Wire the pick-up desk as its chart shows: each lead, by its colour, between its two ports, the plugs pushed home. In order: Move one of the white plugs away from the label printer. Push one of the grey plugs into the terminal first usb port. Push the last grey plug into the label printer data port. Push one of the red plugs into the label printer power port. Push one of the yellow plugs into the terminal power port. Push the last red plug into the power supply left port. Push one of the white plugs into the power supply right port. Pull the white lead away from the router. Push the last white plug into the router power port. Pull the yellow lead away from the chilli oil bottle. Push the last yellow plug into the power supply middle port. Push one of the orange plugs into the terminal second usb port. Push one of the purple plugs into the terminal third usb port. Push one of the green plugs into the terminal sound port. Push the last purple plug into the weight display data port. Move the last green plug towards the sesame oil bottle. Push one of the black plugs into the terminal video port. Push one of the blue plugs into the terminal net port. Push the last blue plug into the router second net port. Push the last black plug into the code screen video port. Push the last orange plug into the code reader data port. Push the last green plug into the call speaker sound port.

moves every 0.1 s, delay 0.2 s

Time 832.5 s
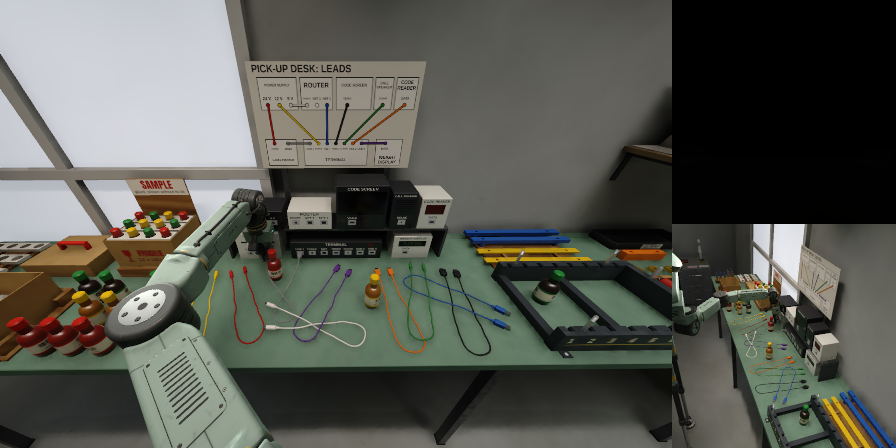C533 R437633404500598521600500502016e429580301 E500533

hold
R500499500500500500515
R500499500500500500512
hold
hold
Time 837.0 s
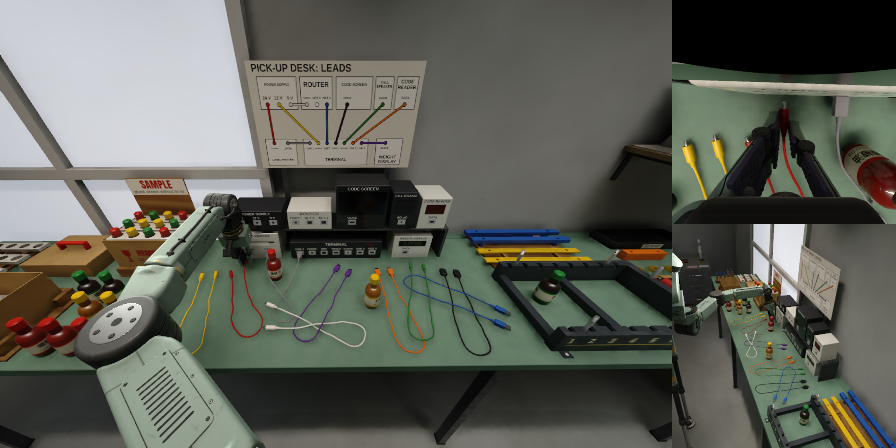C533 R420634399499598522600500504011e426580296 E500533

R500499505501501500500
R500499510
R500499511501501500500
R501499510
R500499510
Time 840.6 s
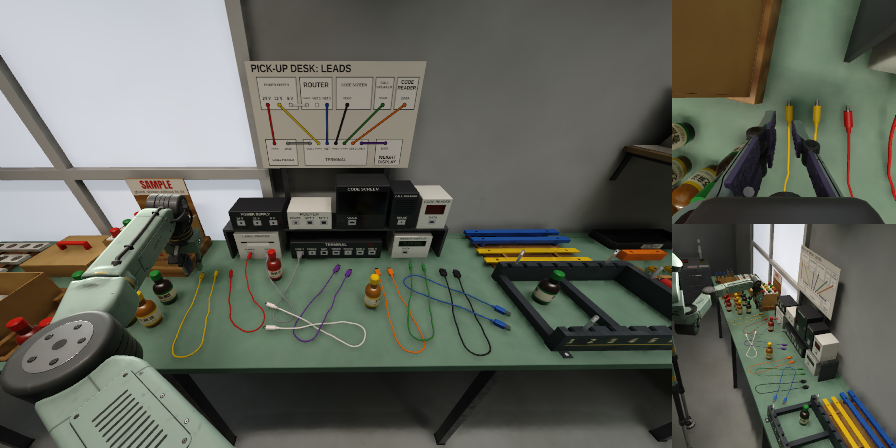C533 R385627383483597518597513522020e420575285 E500533

R501533500
R500526500
R501515500
Re501498501
hold
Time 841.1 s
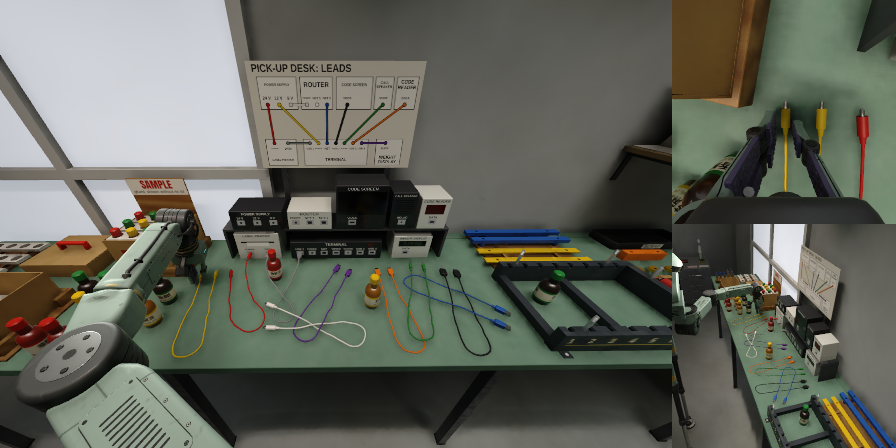C533 R385639383483597518597513522020e419582285 E500533

R500502500499500500480
hold
hold
hold
hold
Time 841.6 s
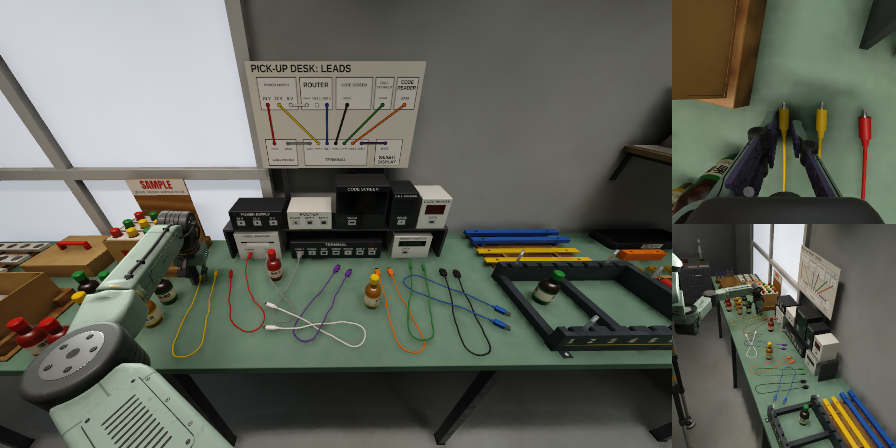C533 R385639383483597517597513522015e419582286 E500533

hold
hold
hold
R503487499
R510474498
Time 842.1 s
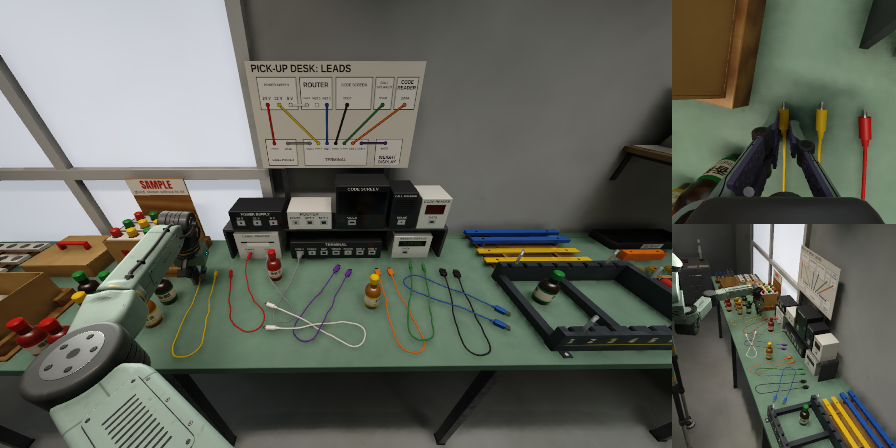C533 R385639383483597517597513522011e419582285 E500533

R526474495501501499500e495484488
R542486492501502498500e492489483
R549495490500503498500e493495484
R552498490500503497500e495497488
R553502489500503497500
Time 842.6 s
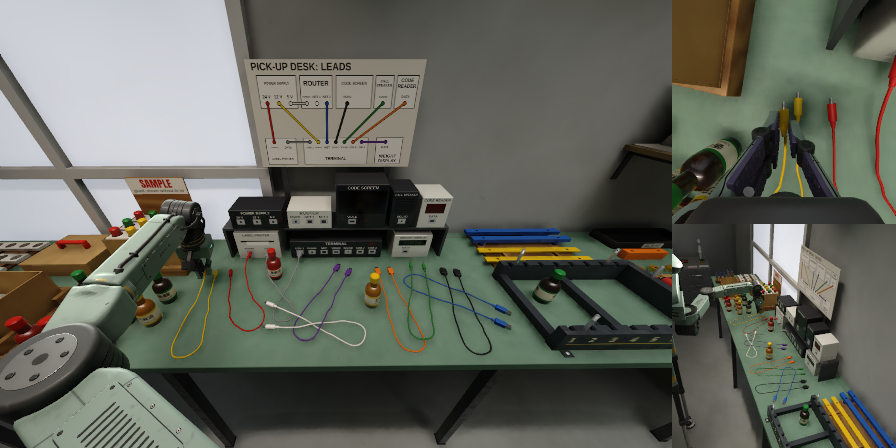C533 R398631381484597519597512520011e417577278 E500533

R552498491500503497500
R552499491500503497500
R552500490500503497500e499499498
R553500490500503497500e500496500
R554498491500503497500
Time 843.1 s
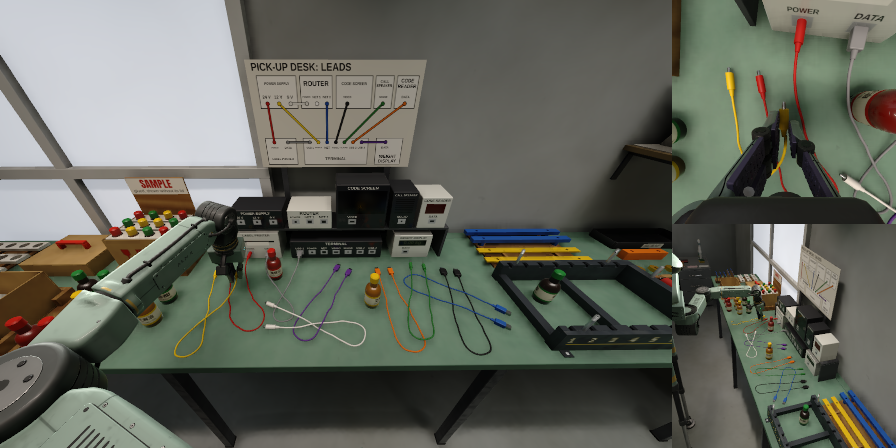C533 R423629376488597520598509516011e415576275 E500533

R553499497499504498500
R551498504499504498500e508499520
R548497515500503497500e513497529
R545496525500503497500e517499535
R540496534500503498500e522500540
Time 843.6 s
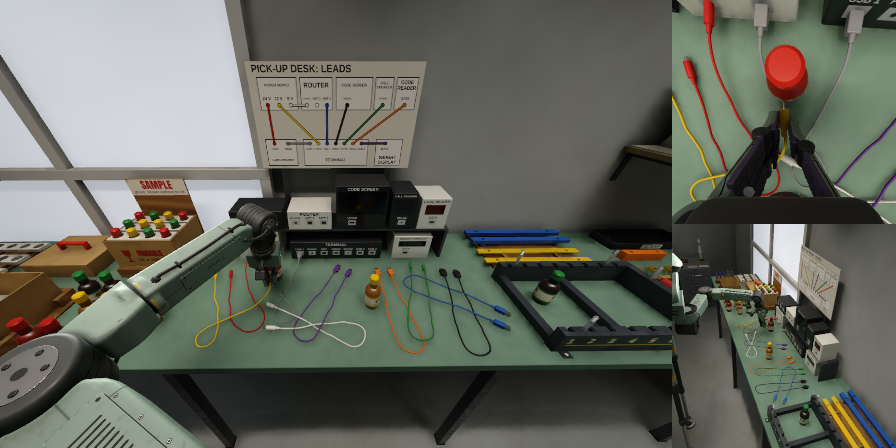C533 R451630373493598521599505510011e417576279 E500533

R538496538501503498500e525499540
R534499538501503498500e526501537
R529504536e525505532
R518513530501501499500e520507524
R507518522
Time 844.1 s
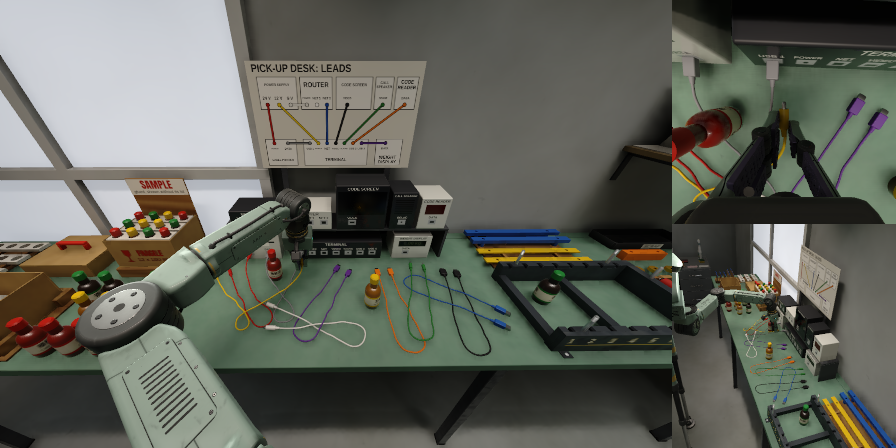C533 R474628392499598520600501504011e432576304 E500533

R501513512
hold
hold
hold
hold
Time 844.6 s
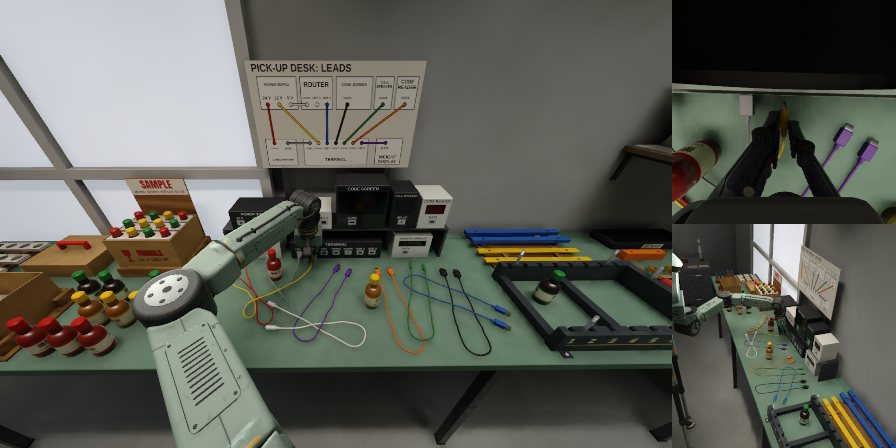C533 R478633400499598521600500503011e436578308 E500533

hold
hold
hold
R499500505500501500500
R499500510500502500500
R500501511
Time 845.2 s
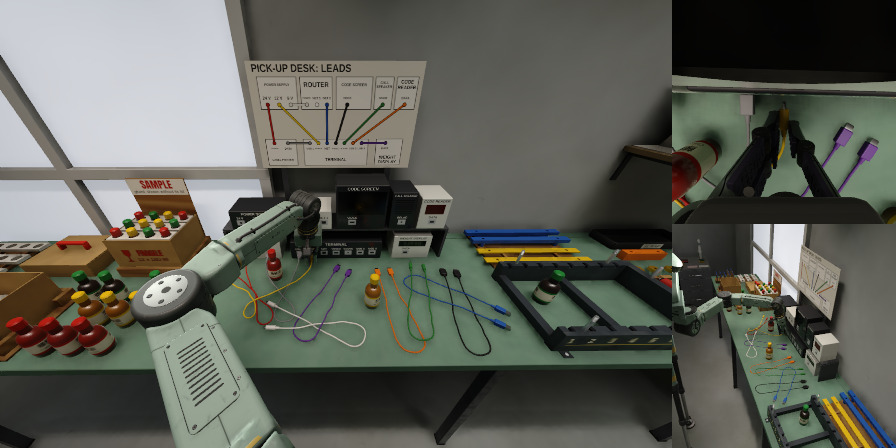C533 R478633400499598521600500503011e436578308 E500533

R500500510
R500501510
R499501511
R499501508
hold
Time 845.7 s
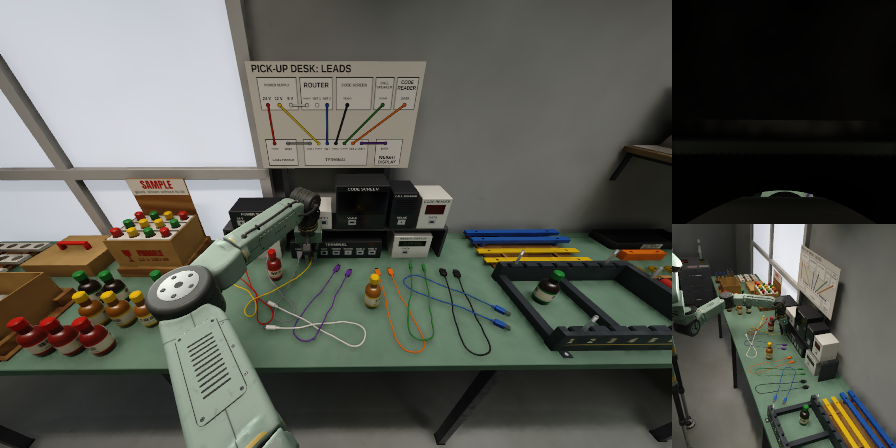C533 R478633405500598520600500501011e439579311 E500533

R500501503
R500501500
hold
R500500500
hold
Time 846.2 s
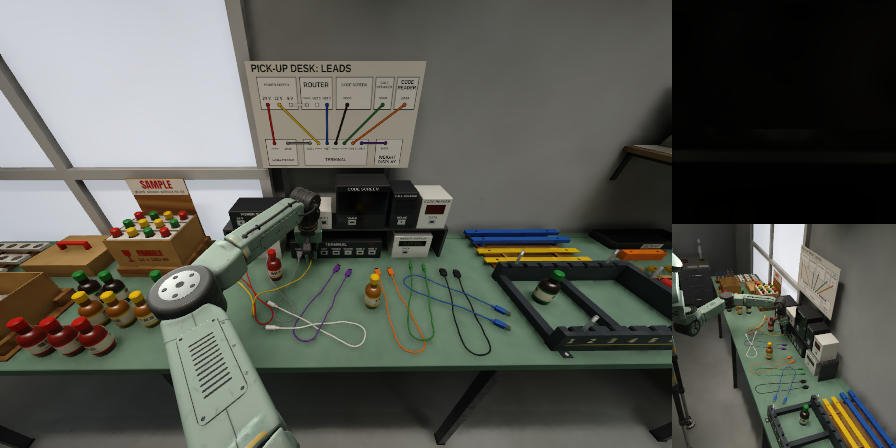C533 R477633404499598521600500502011e438579311 E500533

hold
R500500500501500500514
R500500500501500500512
hold
hold
hold
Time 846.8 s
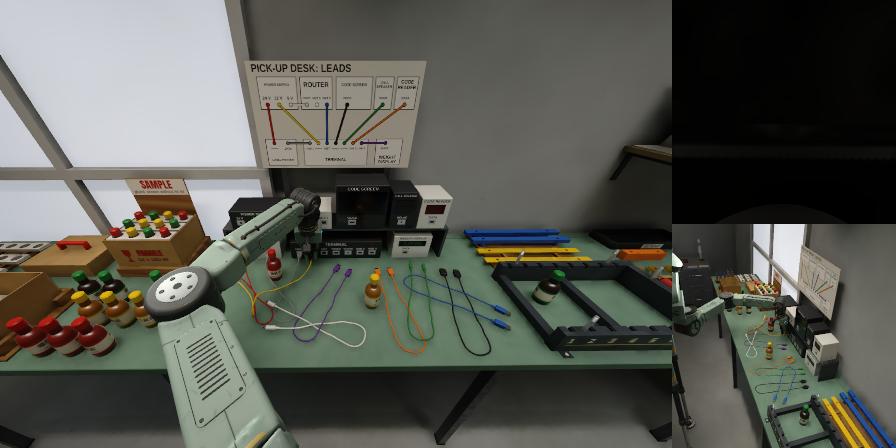C533 R478633404500598522600500502017e438579310 E500533

hold
R499494497
R498482493e495488494
R492471490500497500497e494481493
R482464491499492501507
R473464492499488501500
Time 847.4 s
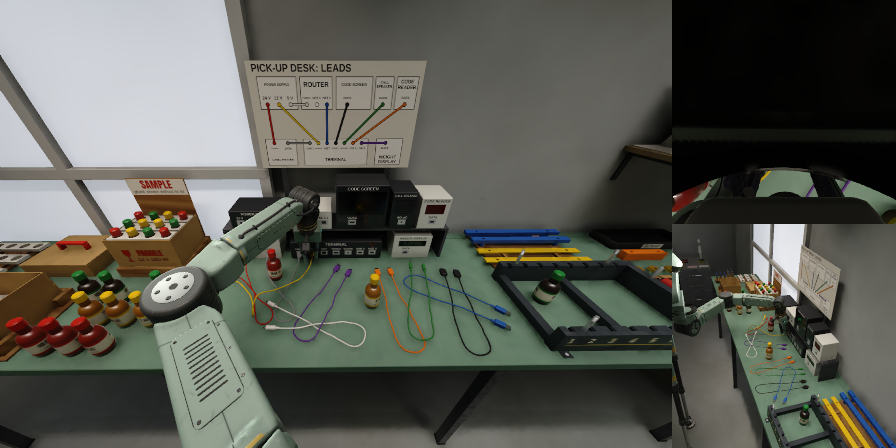C533 R477629402499598522600500502023e436575308 E500533

R469464493499487502500
R463466494499485502500
R461471493499483502500e496480490
R458479492499482503500e496482490
R454485491499480503500e495487490
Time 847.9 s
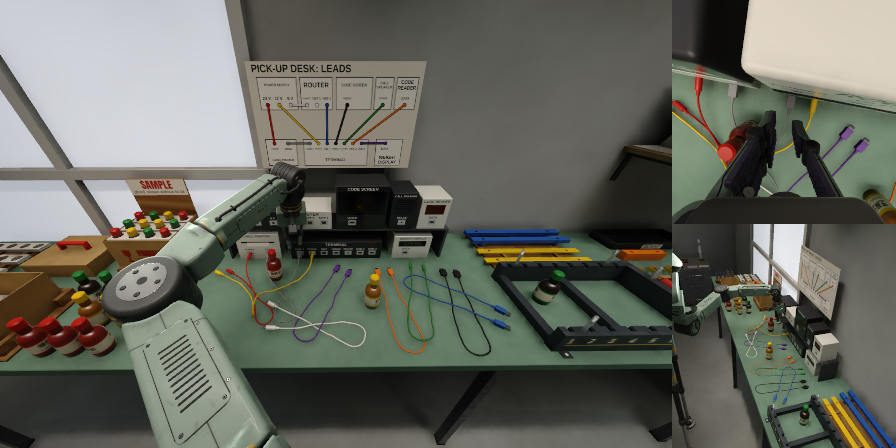C533 R463611399493598520597503522020e434567304 E500533

R452495491498479503500e495494491
R451505492498479503500e495500493
R452514492498480503500e495504495
R455521492498481502500e495508496
R459527492498483502500e495511497
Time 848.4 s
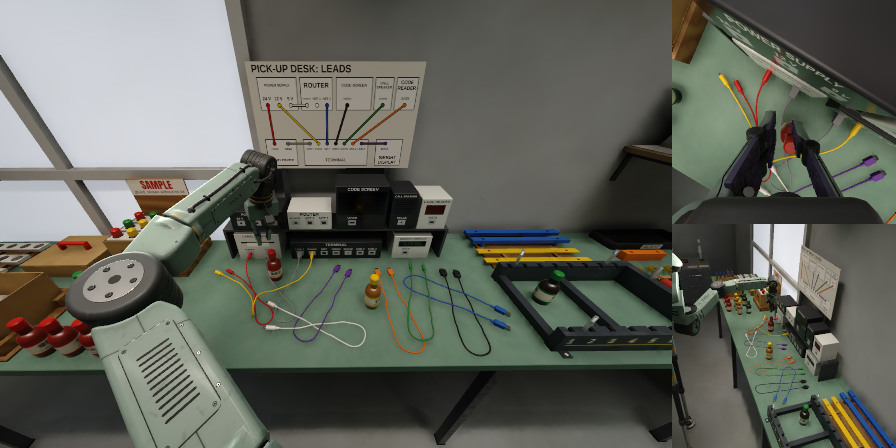C533 R439606394482597513583508555020e431562299 E500533

R464532493499485502500e495514499
R469532494499487502500
R474529495499489501500
R483519497499492501500
R493509498
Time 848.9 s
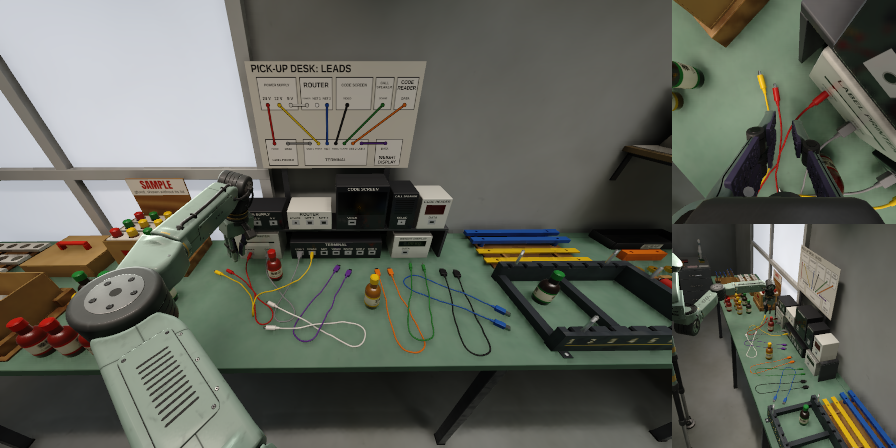C533 R418621390477597504562512578020e429568298 E500533

hold
hold
hold
R495510503500498500503
R491519506500496500503
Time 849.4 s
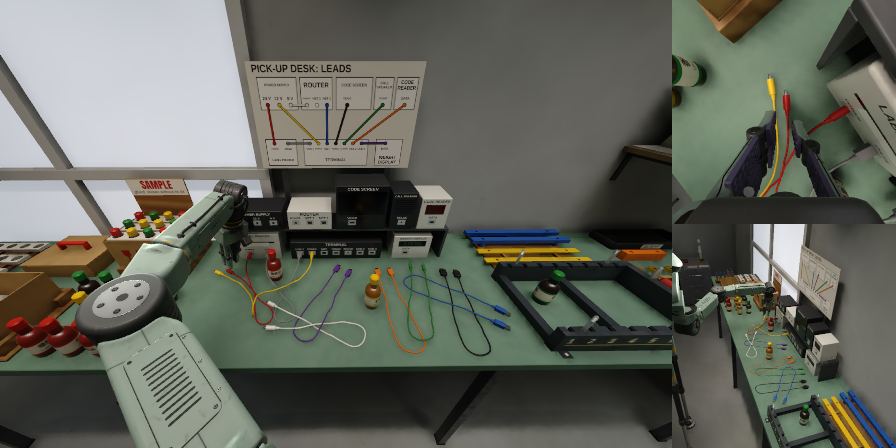C533 R413626389476597501556513582020e428571298 E500533

R492526506500496500497
R494524505501497500500
R496521503e501508502
R498518501
R500510500
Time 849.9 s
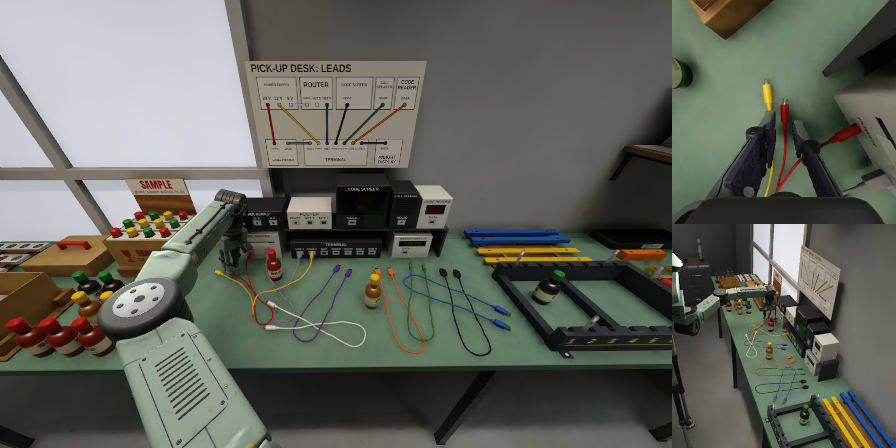C533 R410635392476597500552513585018e430577301 E500533

hold
R500502500
R500502500499500500482
hold
hold
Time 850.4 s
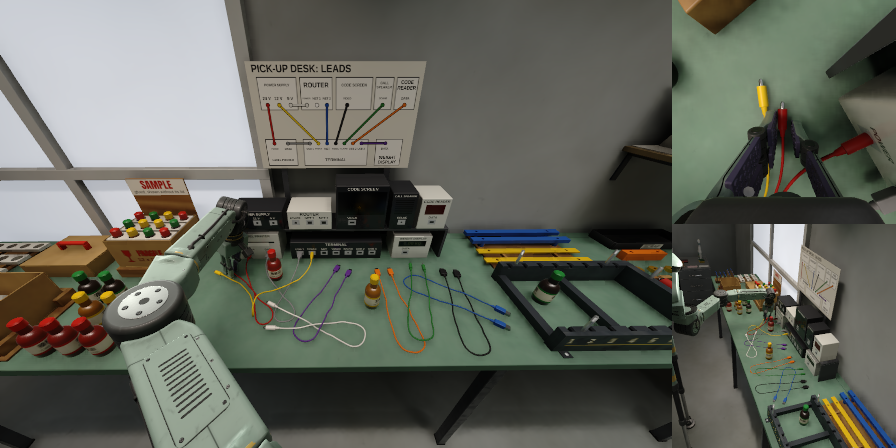C533 R409639392476597500551512585018e430578302 E500533

hold
hold
hold
hold
hold
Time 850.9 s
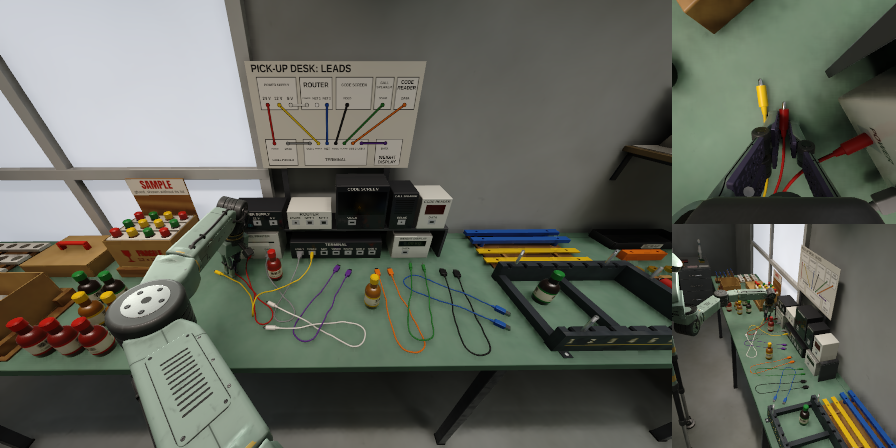C533 R409639392476597500551513585011e430578302 E500533

R500487499500501500500
R501473499500504500500
R504463498501512499500
R507461498502520499500e490481482
R508464497503525498500e488481480
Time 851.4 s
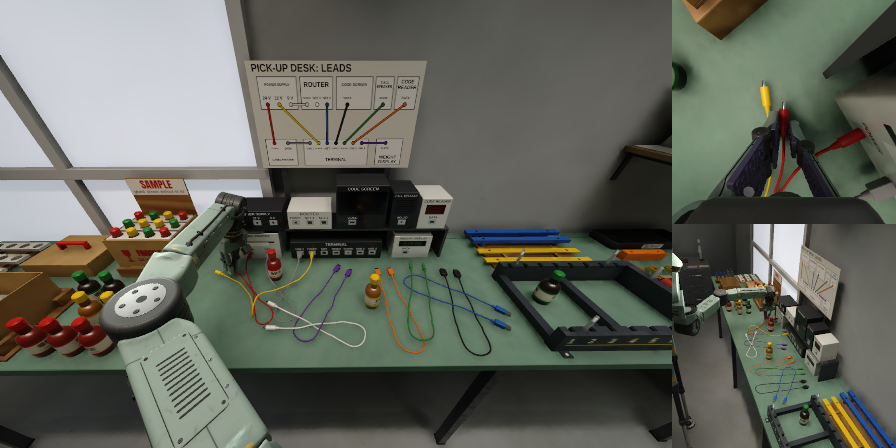C533 R410634392476597501554513583011e430576301 E500533

R508467497503527497500e489485481
R509470498502527496500e492490485
R510469498501528496500e495490488
R510469498501528497500
R509468499501528497500
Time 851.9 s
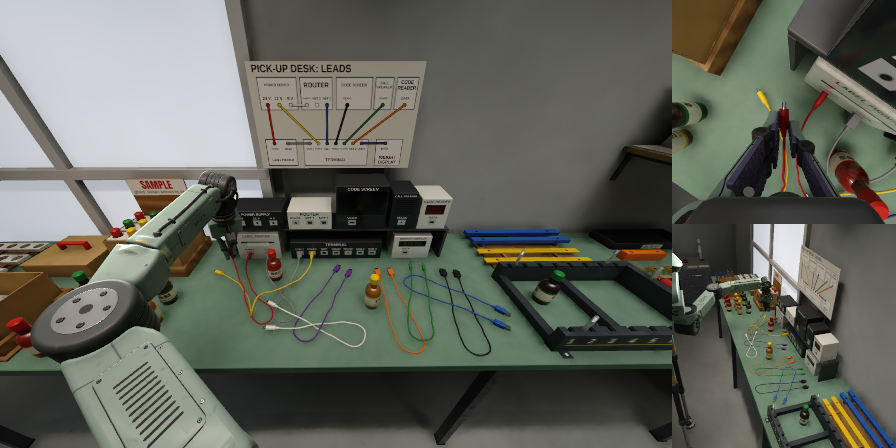C533 R414616390483597515585507552011e424568292 E500533

R508473506501525496500
R507479515501521497500
R505489522500513499500
R502497524
R500501515
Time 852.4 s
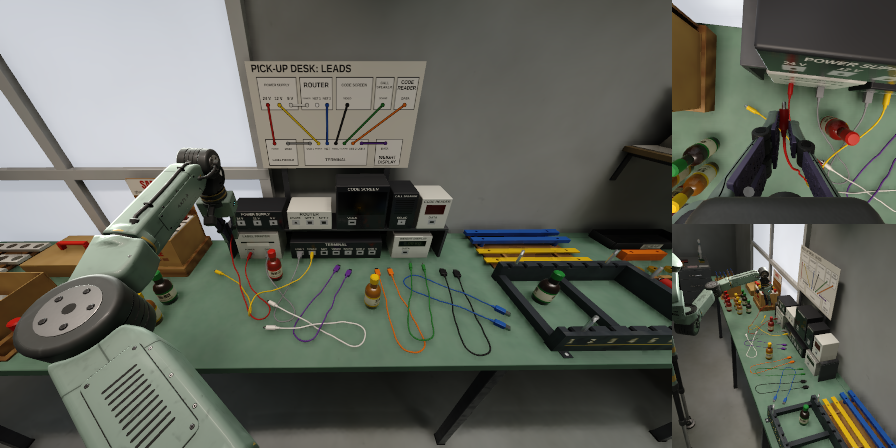C533 R418600393498598522600500508011e426564293 E500533

hold
hold
hold
hold
hold
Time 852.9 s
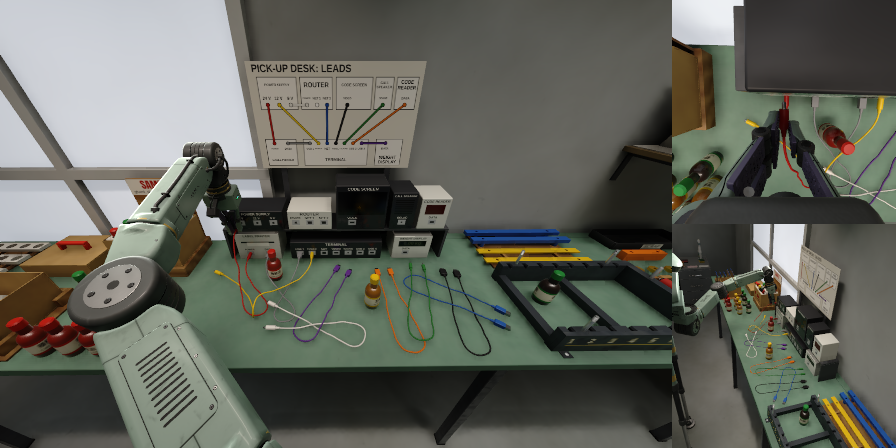C533 R419600399499598522600501503011e431564300 E500533

R500500505500501499500
R500500510
R500501511500501500500
R499500509
R499500510
R500500511
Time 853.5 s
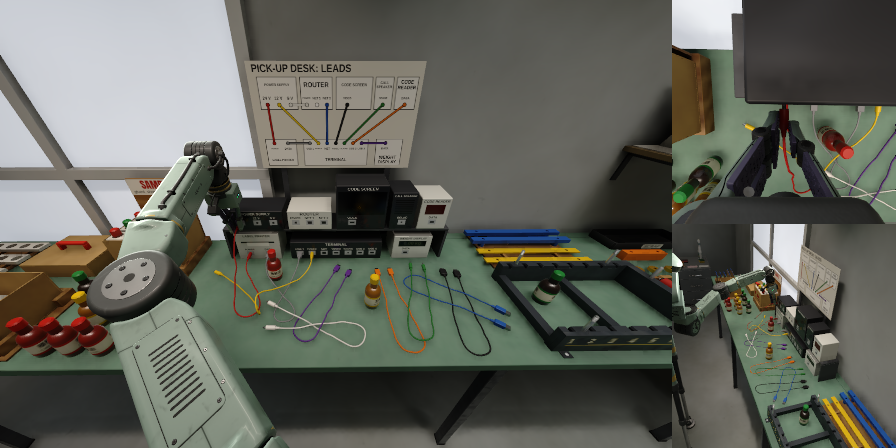C533 R419600402500598521600500502011e435564304 E500533

R500500509
R500500505
R500500502
R500500499e492497491
R501500498
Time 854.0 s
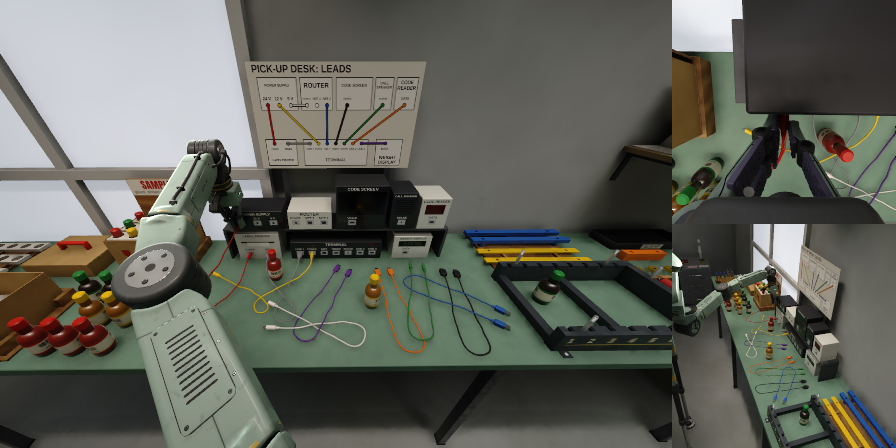C533 R419600404500598520600500502011e437564307 E500533

hold
hold
R501500499500500500514
R501500499500500500512
hold
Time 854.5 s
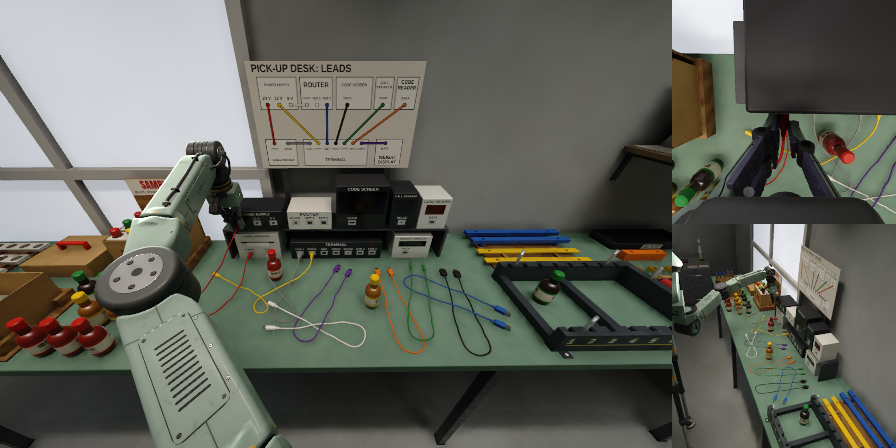C533 R419600404499598522600500502011e435563304 E500533

hold
R499498499
R501487493500499500500
R505477484500495500497
R514478471499485501500
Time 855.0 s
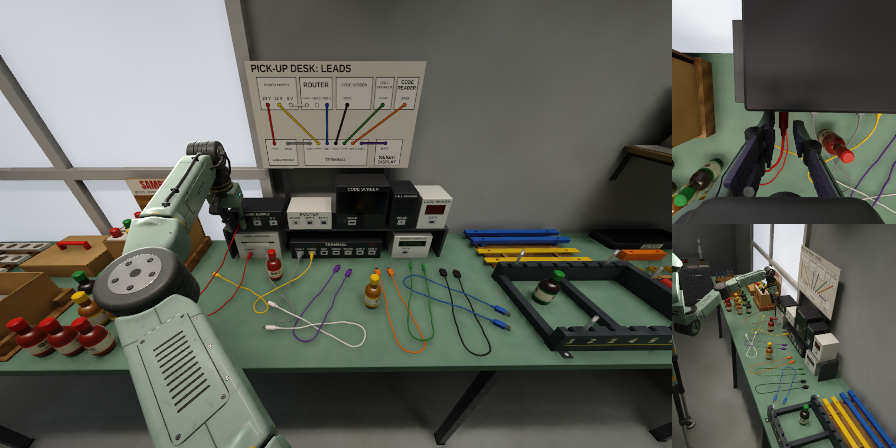C533 R419599403499598522600500502023e434562303 E500533

R524488461499476502500e477487463
R529495456499471502500e479486461
R531497454498468502500e486485467
R531498455498468501500e492485475
R530500455497468501500e496485480
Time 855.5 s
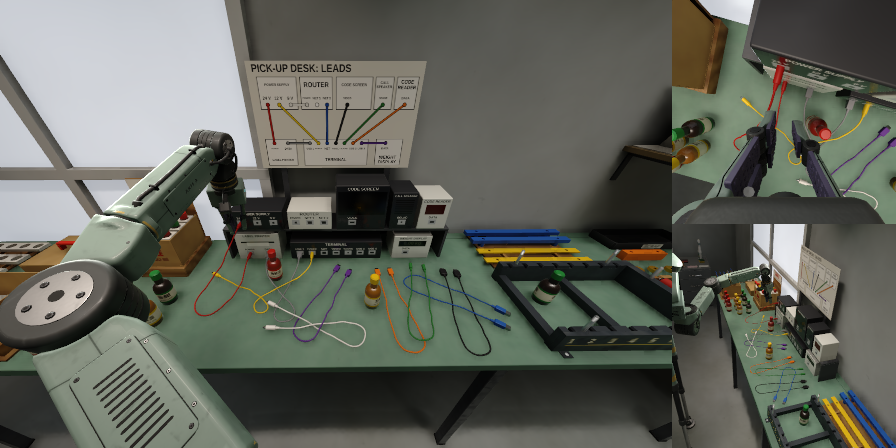C533 R429591385488597519592504539020e424555285 E500533

R530504454497468501500e497487483
R530510455497469501500e499487486
R527521459497471500500
R525530464497474500500
R522539469497478500500
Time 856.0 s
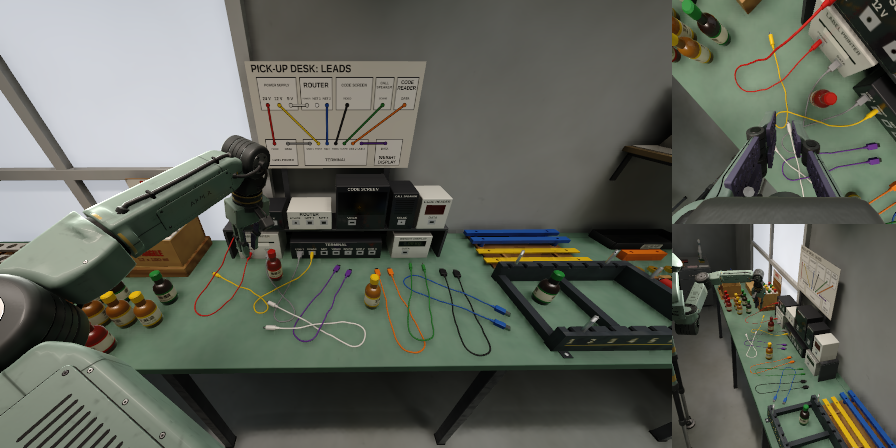C533 R445594361477597506556508582020e422548276 E500533

R520544474497481500500e496510500
R519547475497482499500e496511501
R517544477498484499500
R514540479498486499500
R512533483499488499500
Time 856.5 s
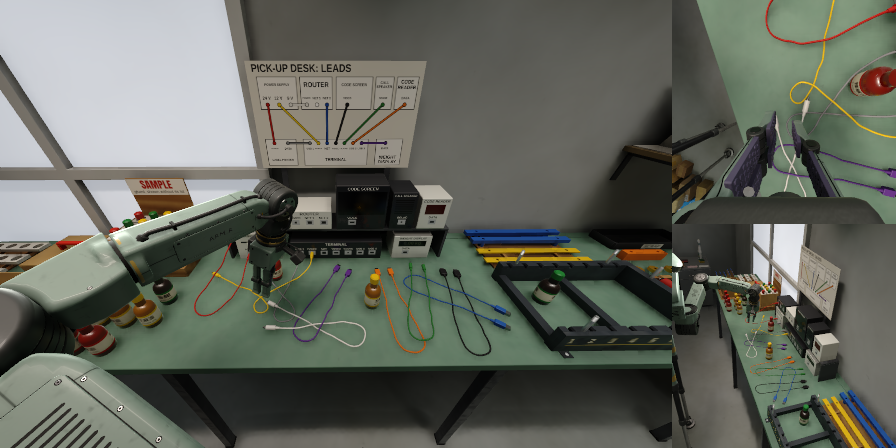C533 R456615346476597494521512597020e420554275 E500533

R507518490
R503506496500498500500
hold
hold
R497514499499499500503
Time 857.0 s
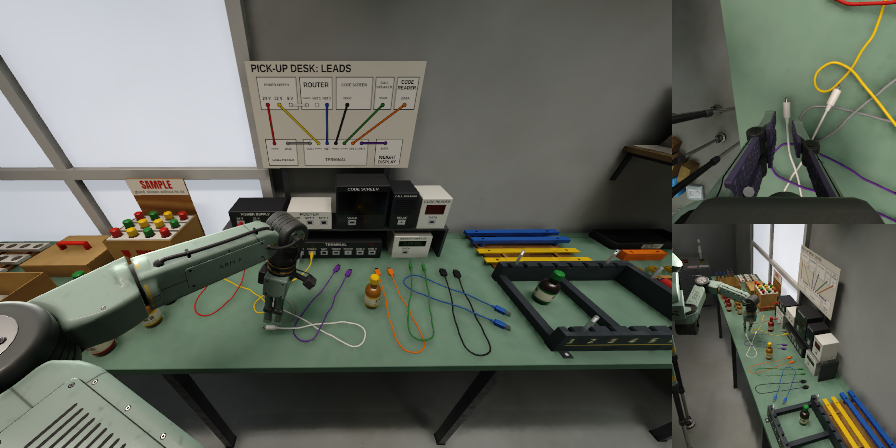C533 R460627340478597489508513599020e419558275 E500533

R494528498499497500500e497511501
R495531498
R498525499501499500496
R500514499
R500505500
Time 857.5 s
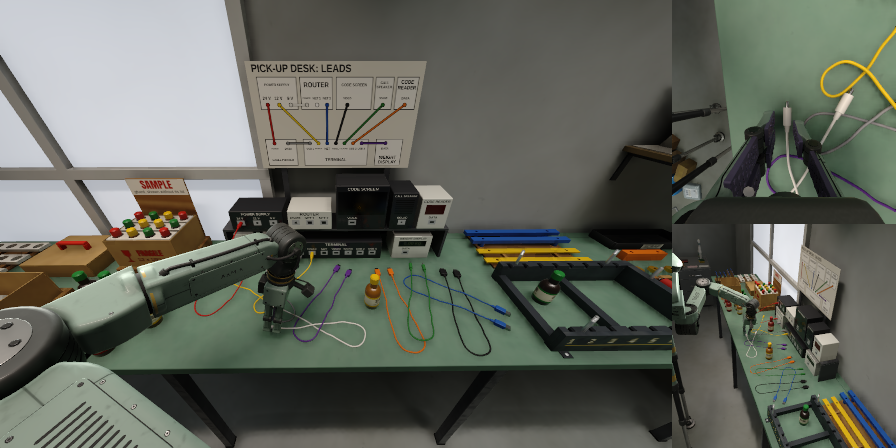C533 R459637339478597488505514599023e418563276 E500533

hold
R500502499499500500481
hold
hold
hold
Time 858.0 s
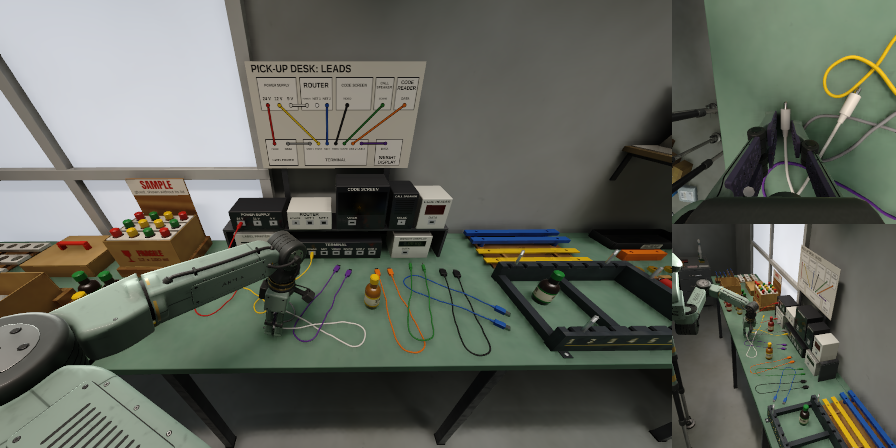C533 R459639339478597489505513599016e418564276 E500533

hold
hold
hold
hold
R499486502500502499500
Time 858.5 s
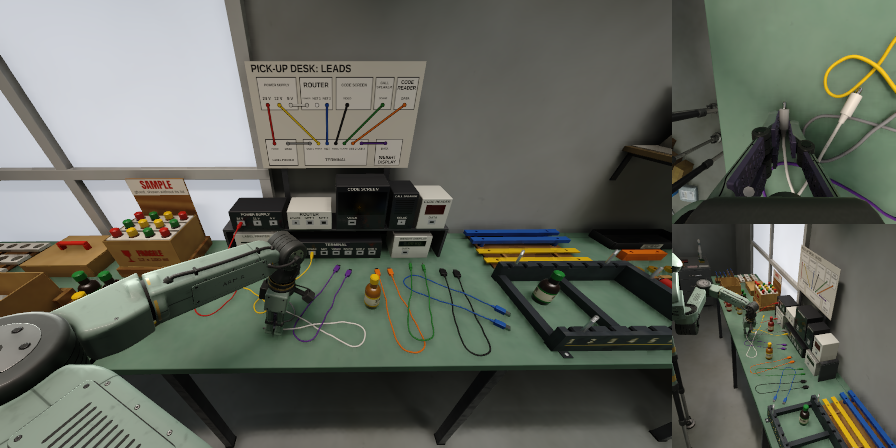C533 R459640339478597488505513599011e418564276 E500533

R498472506500505499500
R496466517501514500500e504484500
R493469527502523500500e505486503
R492474534502527500500e504493506
R491478536503529500500e503498506
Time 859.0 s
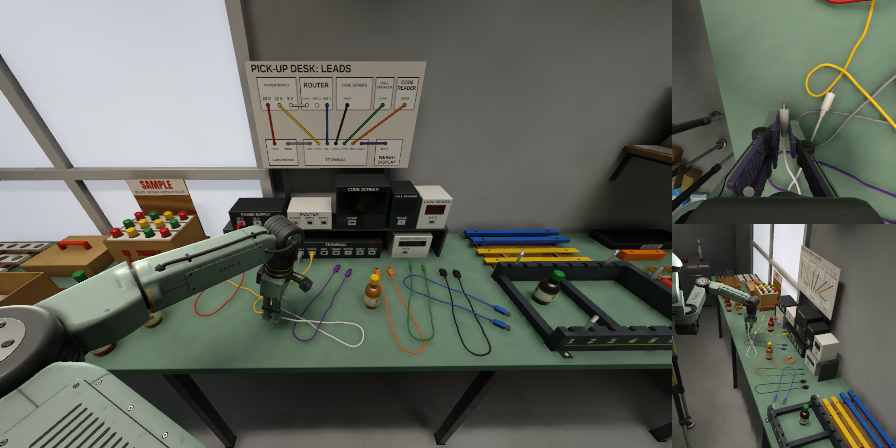C533 R458629344478597493520512597011e418560276 E500533

R491478536503530499500e503499506
R491477536503530499500e502499504
R492477535503530499500e502501505
R491478535503530498500e502503506
R491479534502530498500e502505508
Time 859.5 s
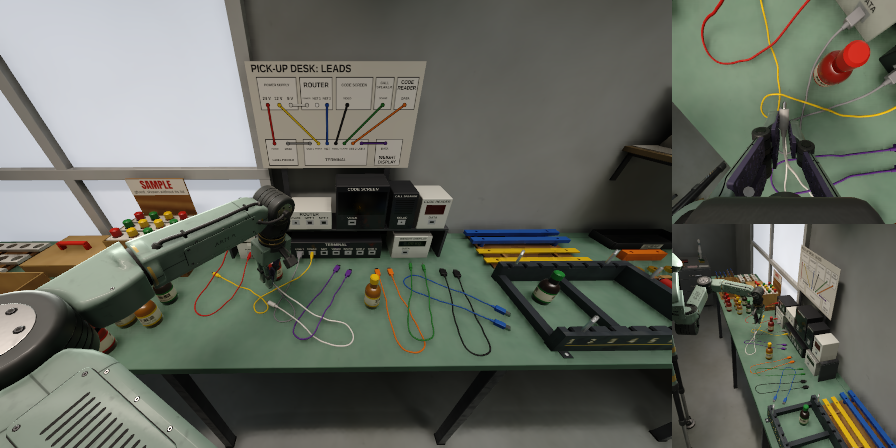C533 R452615365481598510572507569011e421558280 E500533

R491478535502530498500e504504512
R493478535502530498500e506504515
R493478535502529498500e508505517
R494483536502525498500e512503523
R495488537501519499500
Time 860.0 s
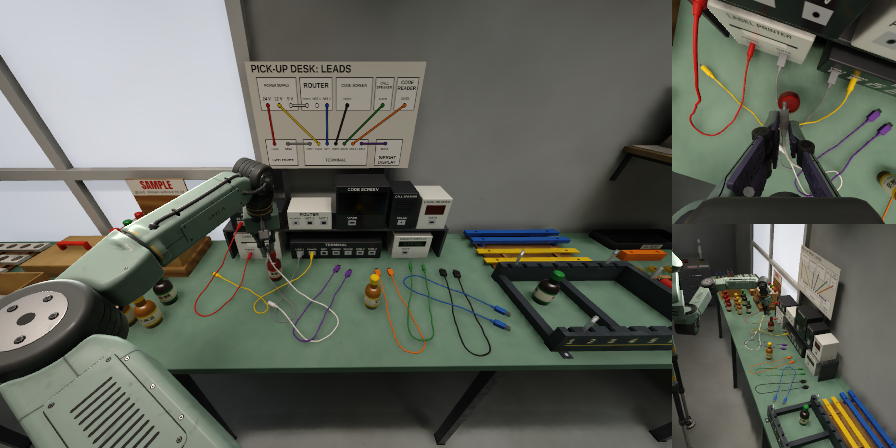C533 R448603384494598520598501522011e424560287 E500533

R497494535501511500500
R499500528
R500502516
hold
hold
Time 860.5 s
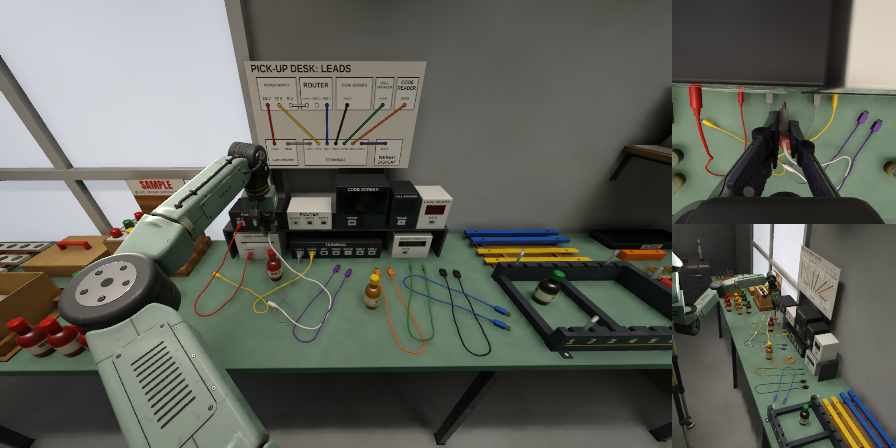C533 R446600399500598521600500504011e432562300 E500533

hold
hold
R500500505
R500499510
R500500511
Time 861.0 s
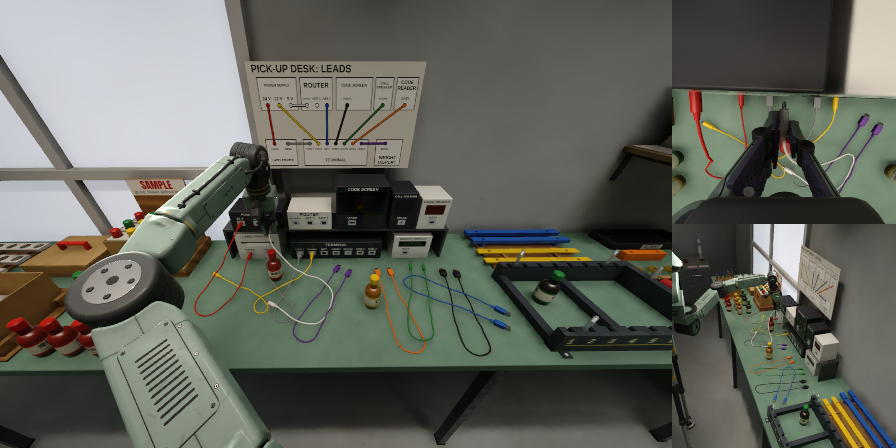C533 R446600400499598522600500504011e431562300 E500533

R500501510
R499501510
R499501511
R499501509501500500500
hold
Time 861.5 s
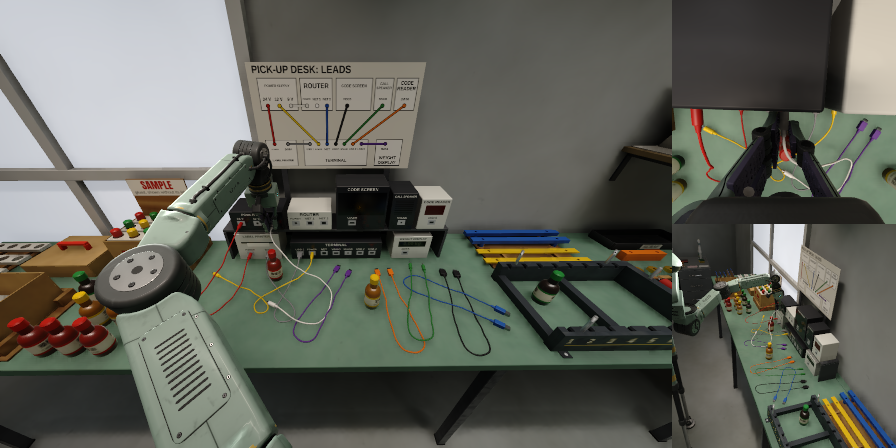C533 R446600404500598521600500504011e435562305 E500533

R500501503
R500501500e495497493
R500501499
hold
hold
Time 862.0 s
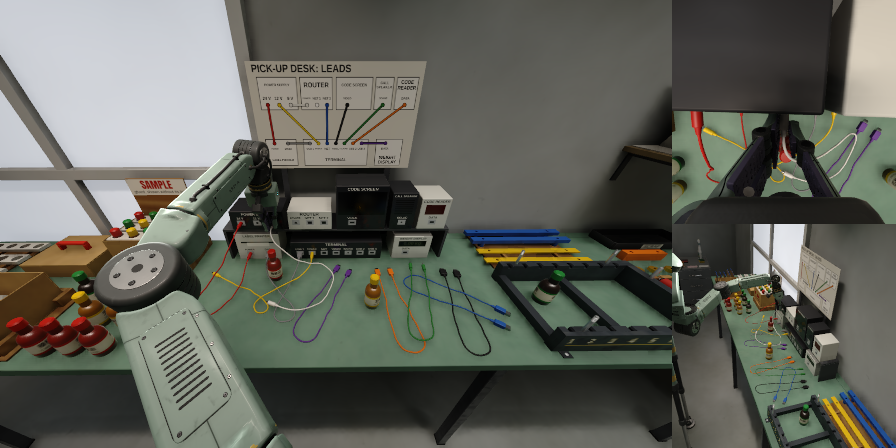C533 R446600404500598521600500504011e436561304 E500533

hold
R500501500500500500514
R500501500500500500512
hold
hold
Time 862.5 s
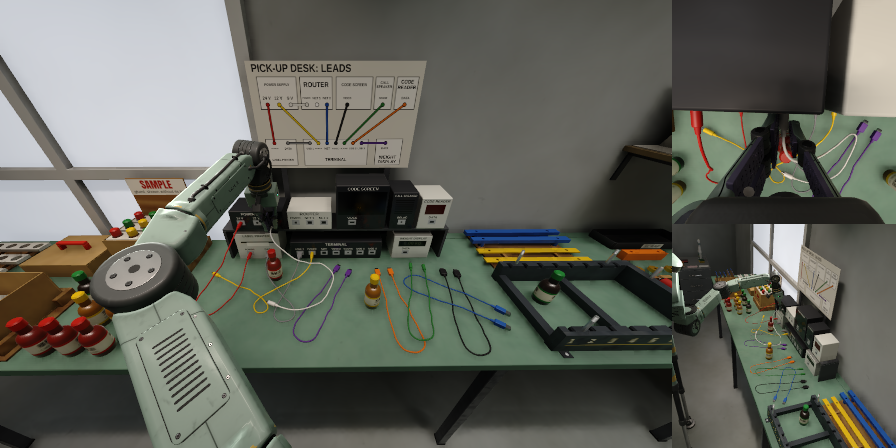C533 R446600404499598522600500504016e435561304 E500533

R500498499
R500489493500499500500
R501480484499497500493
R504484470498490500500
R508495458497484500500e481489471
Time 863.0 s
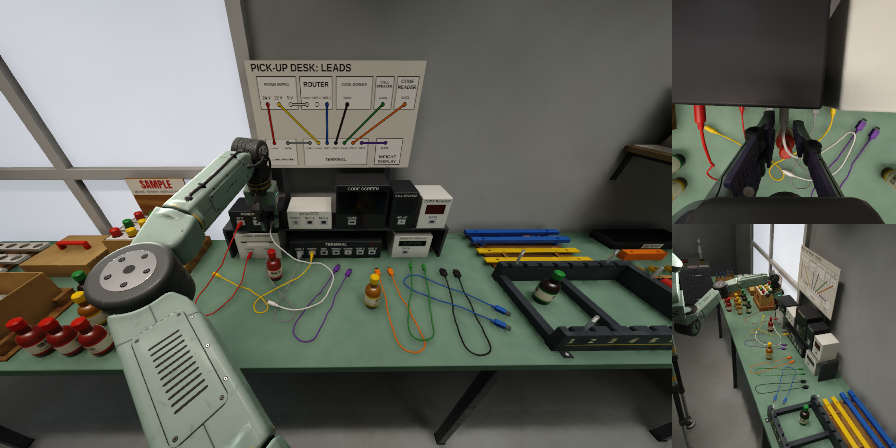C533 R446596401499598521600500506020e434559301 E500533

R508503452497480499500e479491467
R509506451496478498500e482493468
R510512452495475498500e485496471
R512517457495473498500e488498476
R513523463495471497500e491501483
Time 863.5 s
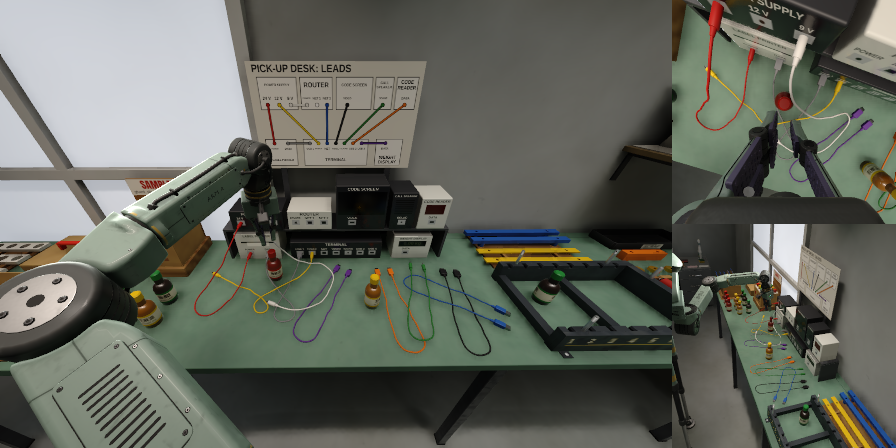C533 R451596379494599516593500537016e426555288 E500533

R513528471496471496500e493505489
R514533477496471496500e495507494
R514535481496471496500e496508497
R514535484496471495500e496511499
R514534485497471495500e496511498
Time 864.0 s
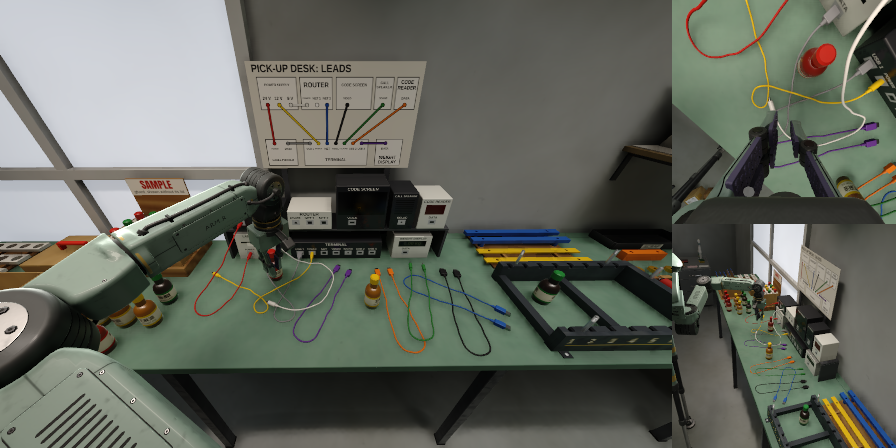C533 R458610362493600506561500579016e421556279 E500533

R512531486498473496500
R511527487499477496500
R507516492500486497500
R502505497500495499500
hold
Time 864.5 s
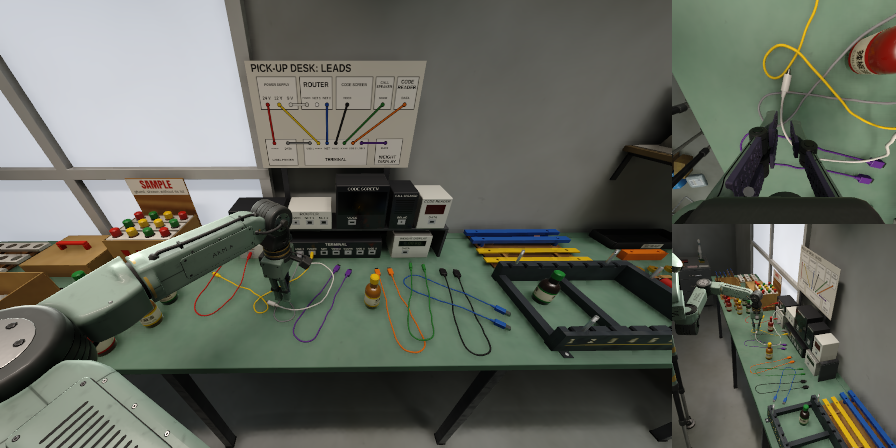C533 R464627355500600500518500598016e418562277 E500533

hold
R497514500500502500496
R494529499500503500500
R495532499500503500500e497514500
R498525500e498509500
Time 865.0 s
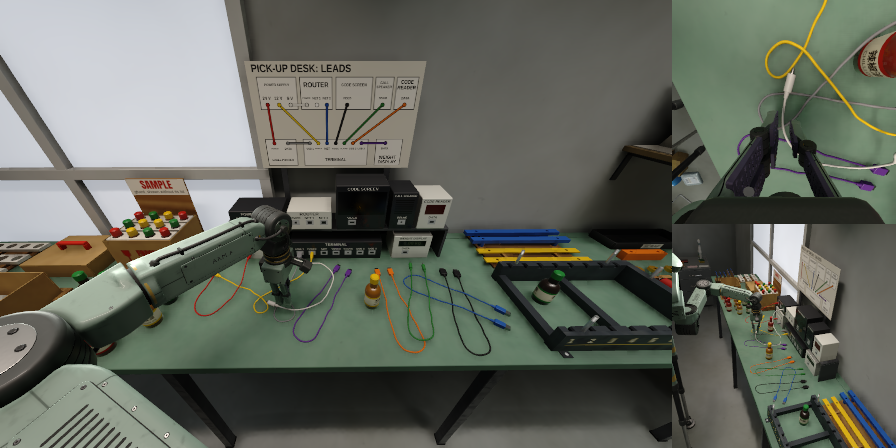C533 R463633355500600500518500598012e417566277 E500533

R499515500
hold
R500500500
R500500500500500500494
R500500500500500500488
hold
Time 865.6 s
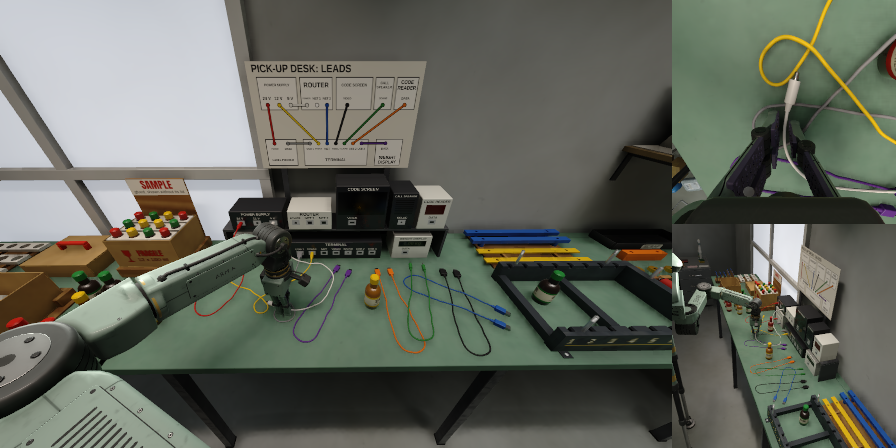C533 R462640354500600500520500598012e417569277 E500533

hold
hold
hold
hold
R500489499
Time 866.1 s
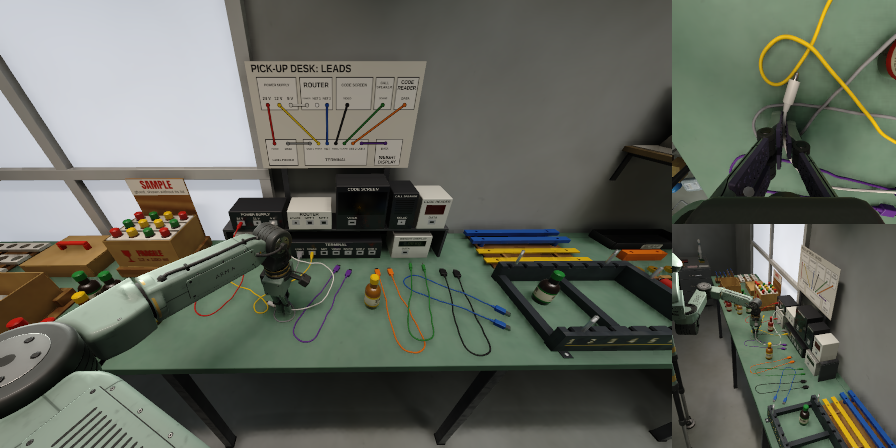C533 R462640354500600500520500598003e417569277 E500533

R500479496500501500500
R499480486500502500500
R498488476499504500500
R498495470499505500500e493494474
R499500468499505500500e493495472
